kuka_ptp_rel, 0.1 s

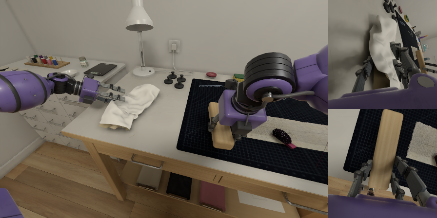R joints 128 73 -91 128 -102 73 81, 551 -88 92, 37 4 -93, 9 -100 0, 59. L joints 59 91 -44 75 -21 51 -16, 675 391 47, 50 -70 -50, 1 -58 81, 55. Torso joints 393. Camera 197 23 429, 75 21 -63, 26 -96 0

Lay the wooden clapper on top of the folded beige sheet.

R: GRIP(45.7)
L: PTP_REL {A1 -0.02, A2 0.06, A3 0.01, A4 0.21, A5 -0.01, A6 -0.15, A7 0.08}
